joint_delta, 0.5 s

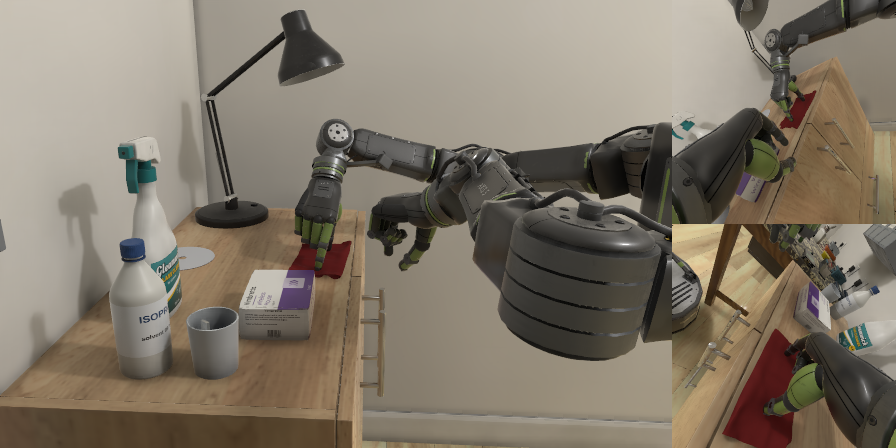R joints 70 43 -48 58 97 -91 -75, 575 -310 17, 10 -1 -99, 10 100 0, 56, tips 15 -2 125, 15 94 126, 6 43 74, -10 40 65, -21 39 59. L joints 96 20 -91 113 49 -50 60, 447 -121 91, 22 -26 -94, -60 72 -34, 10, tips 15 -29 124, 15 -64 126, 7 -44 74, -10 -40 66, -22 -39 60. Torso joints 207. Camera 484 678 405, 6 -95 -32, -100 -7 0

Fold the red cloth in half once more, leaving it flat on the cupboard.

R497500500501500502499506t500497500i500504499m500500501r500500501l500500500 Lt500500501i500500500m500500500r500500500l500500501
